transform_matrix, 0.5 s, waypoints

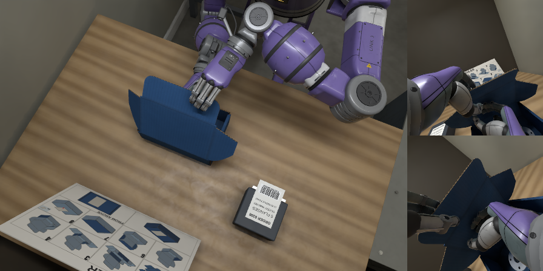R 522 -78 972, 77 64 -4, 63 -77 -9, 24, tips 15 27 125, 24 67 126, 6 66 126, -10 40 66. L 482 -88 1050, 47 -28 -84, -86 6 -50, 33, tips 15 -27 123, 20 -75 125, 4 -75 124, -13 -77 122. Base. Camera 784 54 1792, -27 -12 -96, -38 92 -1
right matrix: 0.083 0.635 0.768 0.522 -0.042 -0.768 0.639 -0.078 0.996 -0.085 -0.037 0.972; gripper: 0.024; thumb: 0.015 0.027 0.125; index: 0.024 0.067 0.126; middle: 0.006 0.066 0.126; ring: -0.010 0.040 0.066
left matrix: -0.190 -0.862 0.470 0.482 -0.959 0.061 -0.276 -0.088 0.210 -0.503 -0.838 1.050; gripper: 0.033; thumb: 0.015 -0.027 0.123; index: 0.020 -0.075 0.125; middle: 0.004 -0.075 0.124; ring: -0.013 -0.077 0.122
base: 0.000 0.000 0.000

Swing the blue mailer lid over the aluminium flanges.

right matrix: 0.083 0.635 0.768 0.523 -0.043 -0.768 0.639 -0.078 0.996 -0.086 -0.037 0.972; gripper: 0.025; index: 0.025 0.068 0.126
left matrix: -0.186 -0.811 0.555 0.491 -0.950 0.004 -0.312 -0.088 0.250 -0.585 -0.771 1.055; gripper: 0.010; thumb: 0.017 -0.040 0.120; index: 0.020 -0.062 0.123; middle: 0.004 -0.066 0.124; ring: -0.012 -0.073 0.122
